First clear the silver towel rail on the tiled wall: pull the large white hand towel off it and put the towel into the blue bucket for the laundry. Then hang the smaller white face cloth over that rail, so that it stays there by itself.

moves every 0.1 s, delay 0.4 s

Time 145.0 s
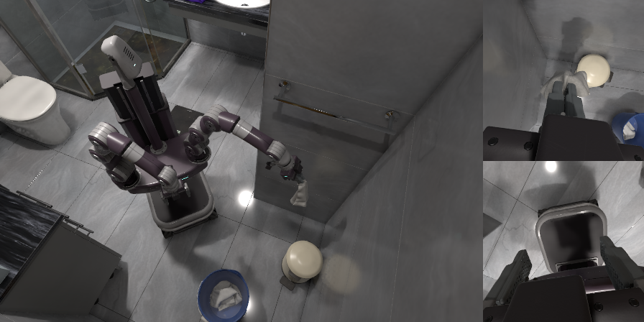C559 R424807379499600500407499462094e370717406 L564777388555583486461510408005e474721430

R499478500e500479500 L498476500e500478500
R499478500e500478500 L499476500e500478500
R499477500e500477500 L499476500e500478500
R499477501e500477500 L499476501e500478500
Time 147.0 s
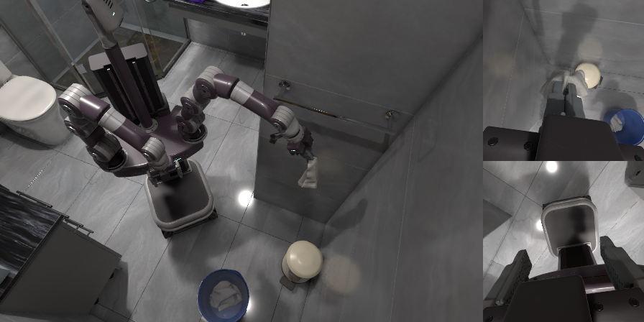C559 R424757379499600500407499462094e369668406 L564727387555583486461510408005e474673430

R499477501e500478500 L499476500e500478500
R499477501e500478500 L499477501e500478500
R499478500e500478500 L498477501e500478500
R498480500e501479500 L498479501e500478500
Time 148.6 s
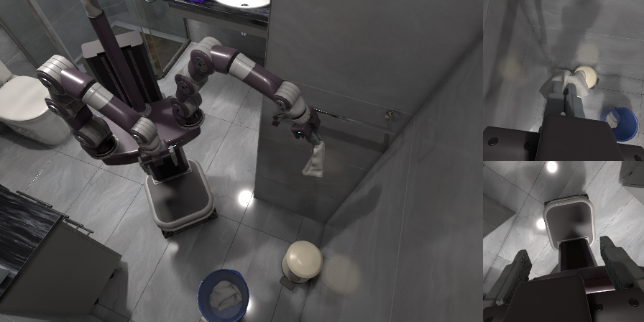C559 R424732379499600500407499462094e370642406 L564702388555583486461510408005e474646430

R498490500e501490500 L498489501e500489500
R498486500e501485500 L498485501e500485500
R498483501e500483500 L498482501e500483500
R499480501e500480500 L498478500e500480500
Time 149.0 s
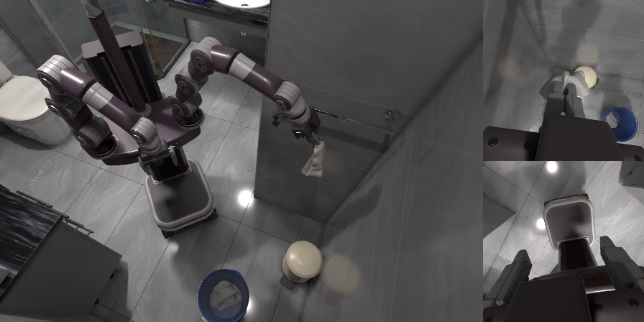C559 R424732379499600500407499462094e369642406 L564702387555583486461510408005e474646430

R499476500e500478500 L498475500e500478500
R498473500e498477501 L499472501e500478500
R498473500e498477501 L499473501e500479500
R498476501e500478500 L498476501e500479500
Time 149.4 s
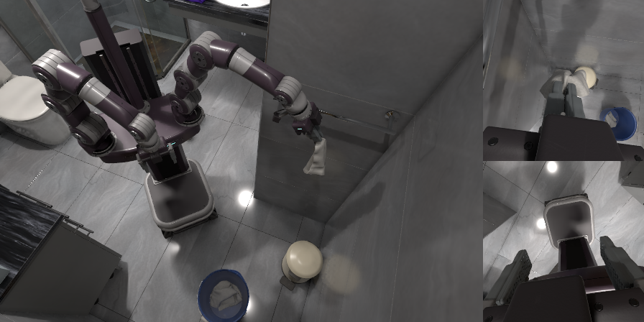C559 R424726379499600500407499462094e369636406 L564696388555583486461510408005e474641430

R499478501e501478500 L498476500e500479500
R499478500e500478500 L498476500e500479500
R499479500e500480500 L498479500e500479500
R498479500e500480500 L498479501e500479500
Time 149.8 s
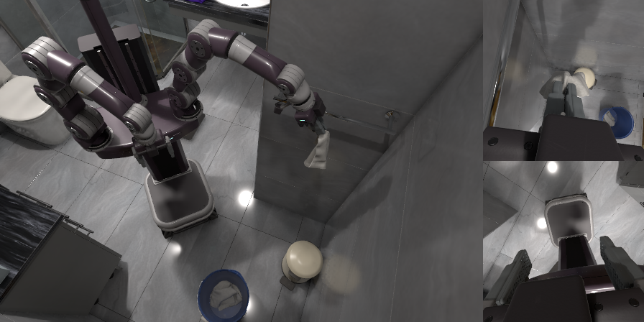C559 R424715379500600500407499462094e369627406 L564685388555583486461510408005e474631430

R498478500e500478500 L498477501e500479500
R498479501e500479500 L498477501e500479500
R499478501e500479500 L499477500e501479499
R499478500e500480500 L499478500e501478499
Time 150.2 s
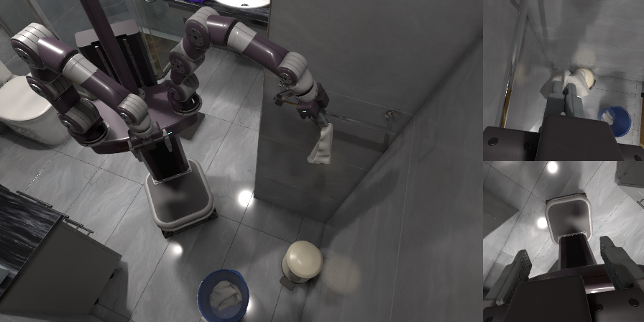C559 R424706379499600500407499462094e369617406 L564676387555583486461510408005e474622430

R499478500e500479500 L498477500e500477500
R498477501e500478500 L498476501e500478500
R498478501e500478500 L498477501e500479500
R498478500e500479500 L498477501e500479500
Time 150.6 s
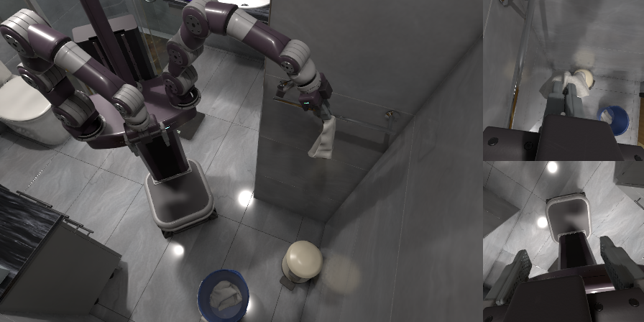C559 R424697379499600500407499462094e369608406 L564666387555583486461510408005e474613430

R498477500e500478500 L498476500e500479500
R498479501e500479500 L498478500e500479500
R499479501e500480500 L498478501e500479500
R499478500e500479500 L498477501e500479500
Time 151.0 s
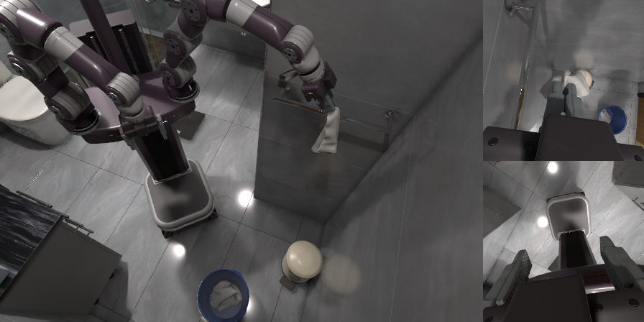C559 R424688379499600500407499462094e369599406 L564657387555583486461510408005e474603430

R498478500e500479500 L498477501e500479500
R498479500e500480500 L498478500e501479499
R498478501e500479500 L498478500e501479499
R498478501e500479500 L498478501e500479500
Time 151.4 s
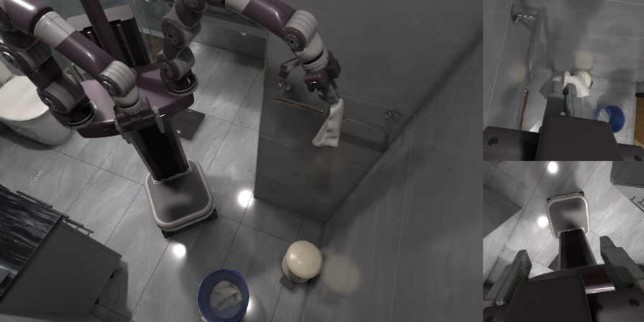C559 R424678379499600500407499462094e369589406 L564648387555583486461510408005e474594430

R498479500e500480500 L498478501e500479500
R498479500e500480500 L498478501e500479500
R498479501e500479500 L498478501e501479499
R498479501e500479500 L498478501e501479499
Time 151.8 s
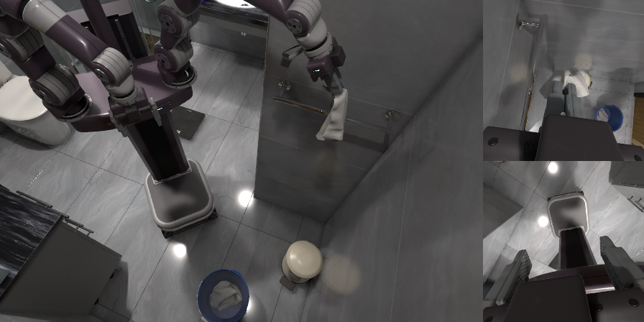C559 R424669379499600500407499462094e369580406 L564639387555583486461510408005e474585430

R498481500e501480499 L498480500e501479499
R499484500e502481499 L498483500e501480499
R499488501e502485499 L498488501e500485500
R498492501e500492500 L498492501e500492500
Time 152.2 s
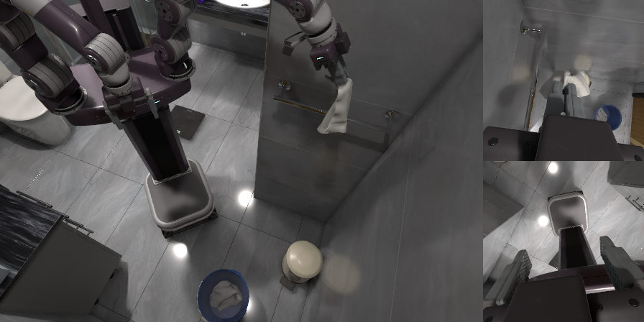C559 R424660379499600500407499462094e369571406 L564629388555583486461510408005e474575430

Re499497500 Le500497500
hold
L498497500
hold
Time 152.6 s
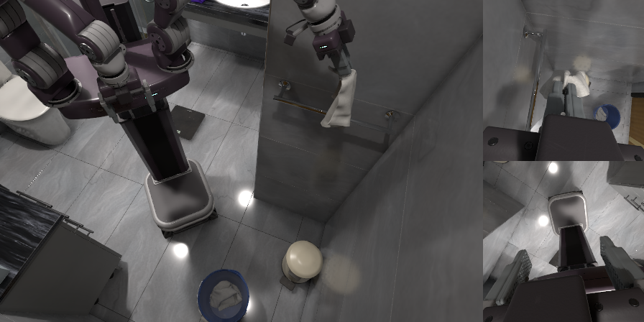C559 R424653379499600500407499462094e370563406 L564623387555583486461510408005e474567430

hold
hold
L498498501
hold
hold
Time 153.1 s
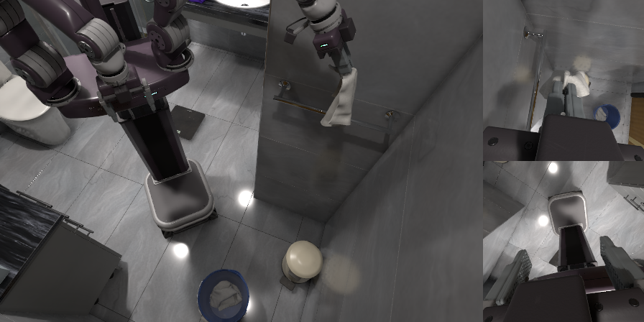C559 R424653379499600500407499462094e370562406 L564622387555583486461510408005e474567430

L500497505502499500500
L502496512504499499500
L507495523507500498500
L512493535510499497500
L515493543513499497500
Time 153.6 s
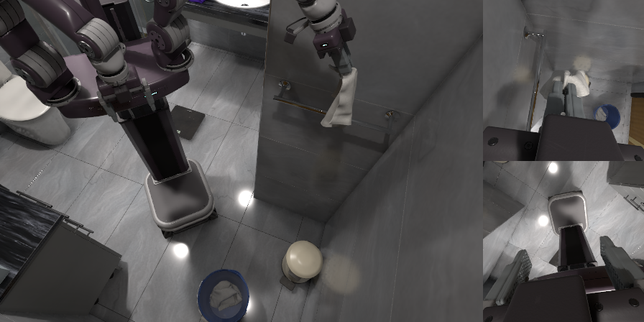C559 R424653379499600500407499462094e370562406 L564622387555583486461510408005e474567430

L517494547514499497500
L516497545514498497500
L515500541513498497500
L511505532511498498500
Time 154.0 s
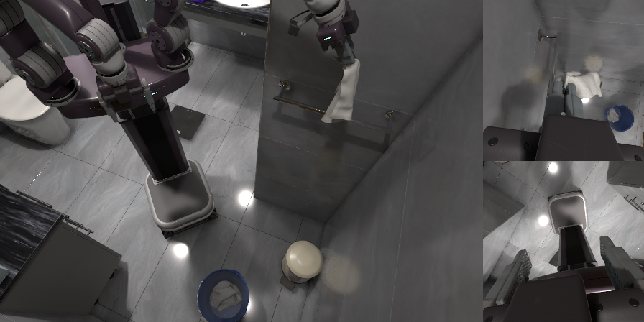C559 R424653379499600500407499462094e370562406 L568621397556582494462520410005e475567432

L508510524508499498500
L504516514505499499500
L501521507
L499524502501500499500
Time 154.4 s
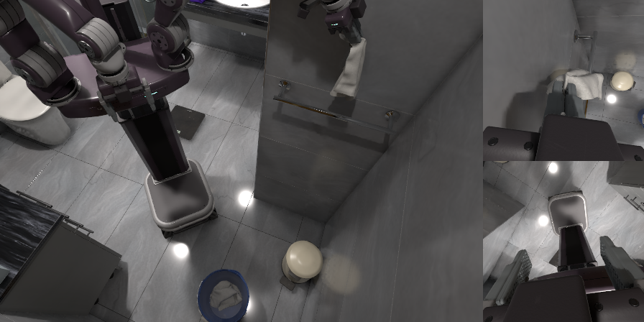C559 R424653379499600500407499462094e370562406 L576620415559580511464538415005e478567435

L498524500
L497523500
L498521500
L498515500
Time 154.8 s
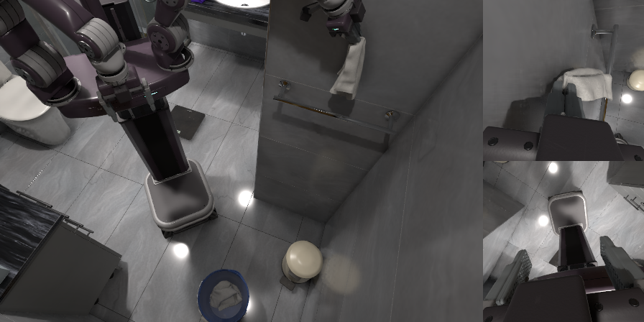C559 R424653379499600500407499462094e370562406 L579627422560578518466545418005e481569435

L498510501
L498504501
hold
hold
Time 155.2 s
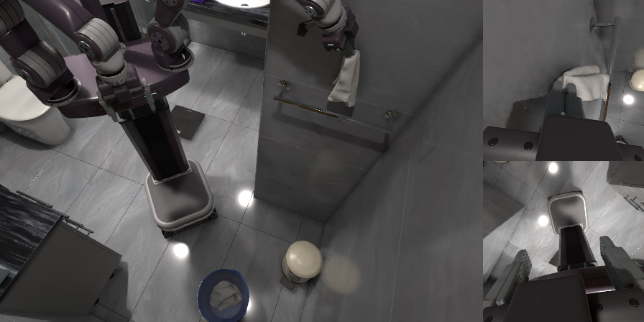C559 R424653379499600500407499462094e370562406 L579638422561578518466546418005e482571434

hold
hold
L498499501
L497499501
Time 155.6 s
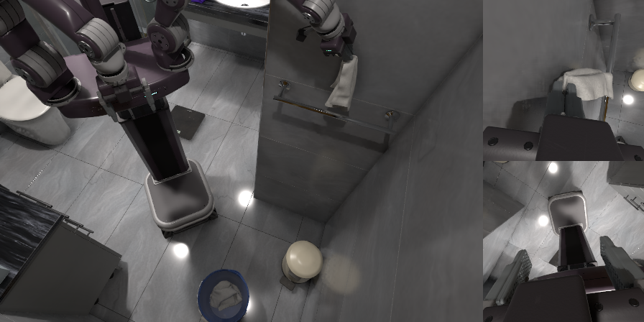C559 R424653379499600500407499462094e370562406 L579641422560578518466546418005e483571434

hold
hold
hold
hold
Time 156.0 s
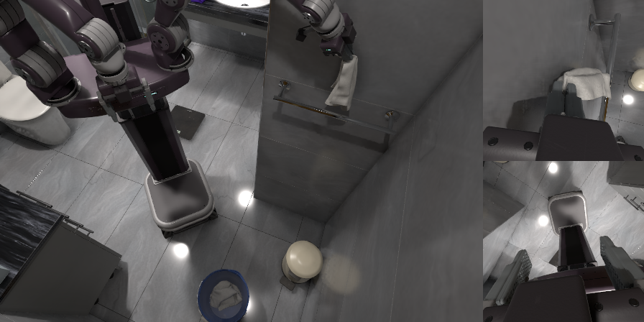C559 R424653379499600500407499462094e370562406 L579641422560578518466546418005e483571434

hold
hold
hold
hold
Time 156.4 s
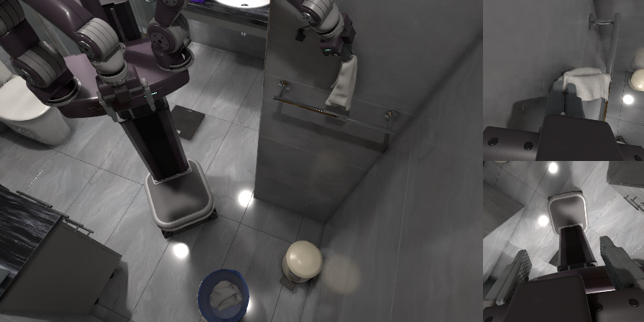C559 R424653379499600500407499462094e370562406 L578641422560578518466546418005e483571434

hold
hold
hold
hold
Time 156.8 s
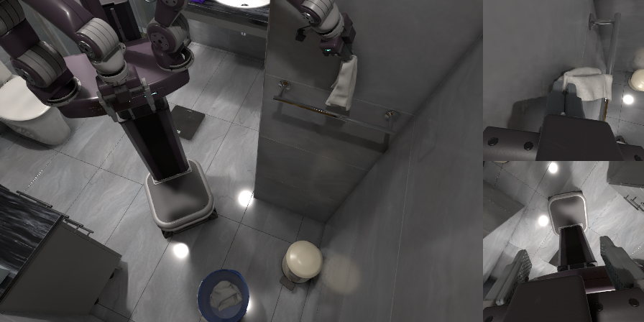C559 R424653379499600500407499462094e370562406 L578641422560578518466546418005e483571434

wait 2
L499501501501499501500
L499505501503499502500
L500510501505498503500
L501515501506497504500
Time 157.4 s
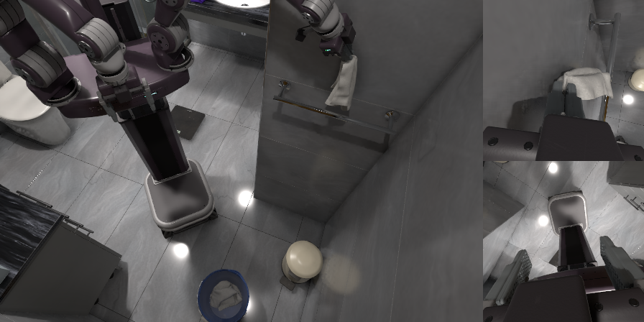C559 R424652379499600500407499462094e370562406 L578641422560578518466546418005e483571434

L501519500506496505500
L501520500505496505500
L500520500504497504500
L499520500503497503500
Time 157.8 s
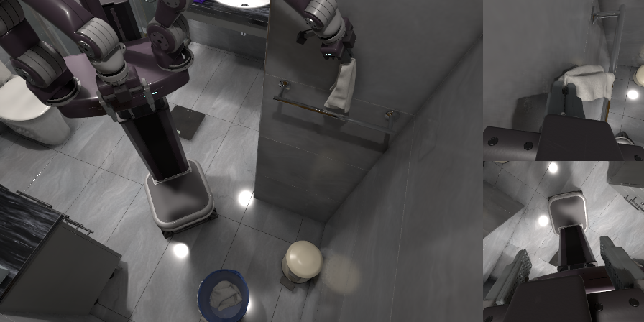C559 R424652379499600500407499462094e370562406 L579644423557579523466548419005e485573433

L499520501502498503500
L499520501502498503500
L499520500502498503500
L500519500501498503500
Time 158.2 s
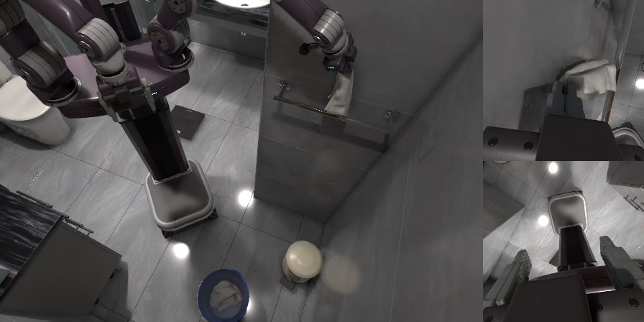C559 R424653379499600500407499462094e370562406 L580654423549581532466551421005e492579429

L500518500501498503500
L499515500501498502500
L498511500501499501500
L498506500
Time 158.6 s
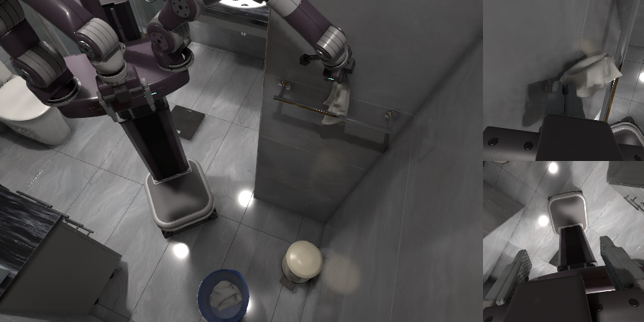C559 R424652379499600500407499462094e369562406 L580663422544583536466552421005e497585426

L498502501500500500500
hold
hold
hold
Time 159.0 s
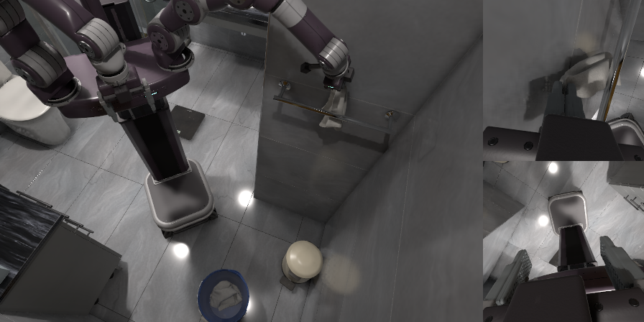C559 R424653379499600500407499462094e369562406 L581669422541583538466552421005e500590424

hold
hold
hold
hold
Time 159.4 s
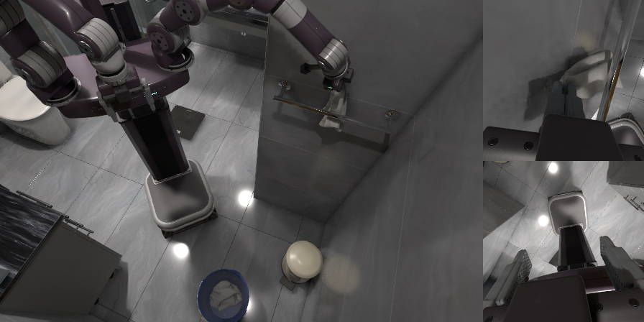C559 R424652379499600500407499462094e369562406 L581670422540583537466552421005e501590424

hold
hold
hold
hold
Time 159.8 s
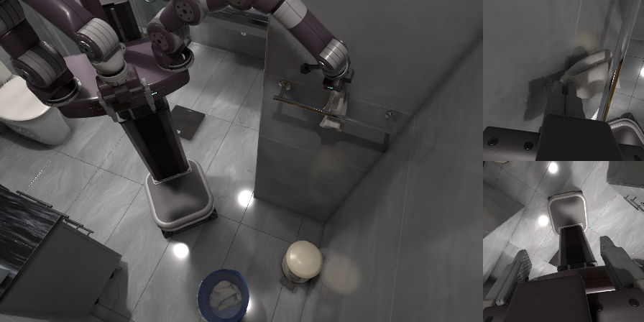C559 R424653379499600500407499462094e369562406 L581670422540583537466552421005e501590424

hold
hold
hold
hold
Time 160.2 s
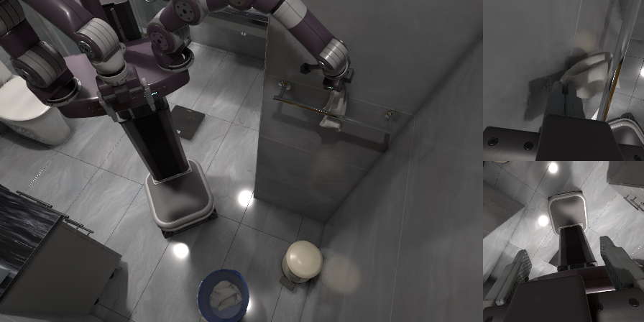C559 R424653379499600500407499462094e369562406 L581670422540583537466552421005e501590424

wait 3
L496499497
L493500492
L490501485
L487502479
L484505475
L484509473
